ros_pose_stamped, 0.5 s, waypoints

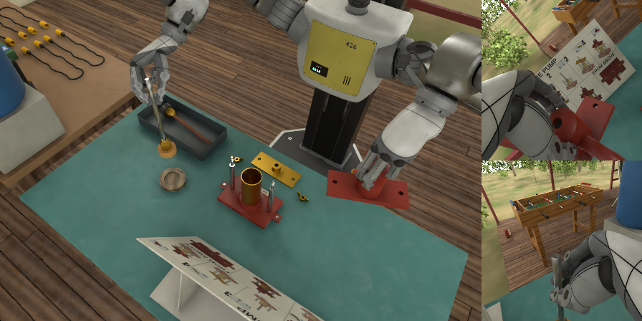R 710 -219 336, 46 46 -76, 71 -71 0, 3, tips 17 41 134, 25 60 135, 7 61 135, -11 46 60. L 612 288 356, 0 0 -100, -98 17 0, 43, tips 14 -21 134, 26 -80 136, 7 -80 136, -11 -47 60. Base. Camera 1078 298 878, -50 -36 -79, -59 81 1
right_pose: {position: {x: 0.7095, y: -0.2191, z: 0.3358}, orientation: {x: -0.866, y: -0.358, z: -0.322, w: 0.135}}
right_gripper: {position: 0.0034}
right_thumb: {thumb_x: 0.0170, thumb_y: 0.0409, thumb_z: 0.1342}
right_index: {index_x: 0.0254, index_y: 0.0602, index_z: 0.1351}
right_middle: {middle_x: 0.0068, middle_y: 0.0609, middle_z: 0.1355}
right_ring: {ring_x: -0.0109, ring_y: 0.0463, ring_z: 0.0602}
left_pose: {position: {x: 0.6124, y: 0.2876, z: 0.3560}, orientation: {x: 0.643, y: -0.766, z: 0.002, w: 0.001}}
left_gripper: {position: 0.0429}
left_thumb: {thumb_x: 0.0137, thumb_y: -0.0208, thumb_z: 0.1340}
left_index: {index_x: 0.0263, index_y: -0.0795, index_z: 0.1357}
left_middle: {middle_x: 0.0072, middle_y: -0.0802, middle_z: 0.1359}
left_ring: {ring_x: -0.0108, ring_y: -0.0466, ring_z: 0.0605}
base: {forward: 0.0000, left: 0.0000, turn_left: 0.000}

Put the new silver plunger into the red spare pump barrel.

right_pose: {position: {x: 0.6813, y: -0.1464, z: 0.3810}, orientation: {x: -0.865, y: -0.358, z: -0.323, w: 0.135}}
right_gripper: {position: 0.0000}
right_thumb: {thumb_x: 0.0188, thumb_y: 0.0633, thumb_z: 0.1254}
right_index: {index_x: 0.0231, index_y: 0.0495, index_z: 0.1306}
right_middle: {middle_x: 0.0060, middle_y: 0.0489, middle_z: 0.1295}
right_ring: {ring_x: -0.0109, ring_y: 0.0459, ring_z: 0.0604}
left_pose: {position: {x: 0.6117, y: 0.2877, z: 0.3595}, orientation: {x: 0.643, y: -0.766, z: 0.002, w: 0.002}}
left_gripper: {position: 0.0280}
left_thumb: {thumb_x: 0.0197, thumb_y: -0.0567, thumb_z: 0.1220}
left_index: {index_x: 0.0237, index_y: -0.0607, index_z: 0.1312}
left_middle: {middle_x: 0.0070, middle_y: -0.0639, middle_z: 0.1306}
left_ring: {ring_x: -0.0108, ring_y: -0.0461, ring_z: 0.0604}
base: {forward: -0.0001, left: -0.0001, turn_left: 0.000}
